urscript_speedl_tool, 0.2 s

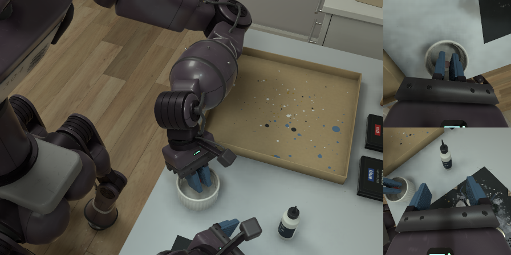R 96 685 299, 66 53 53, 63 -1 -77, 76. L 18 744 469, 24 92 -31, -79 0 -62, 13. Camera 1546, 0 77 64, 100 0 0

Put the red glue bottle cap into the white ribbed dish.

speedl(in_tool([0.000, 0.000, 0.000, 0.00, 0.00, 0.00]), a=5) # right
rq_move(49) # right
speedl(in_tool([-0.014, 0.000, 0.050, 0.00, 0.00, 0.00]), a=5) # left
rq_move(255) # left
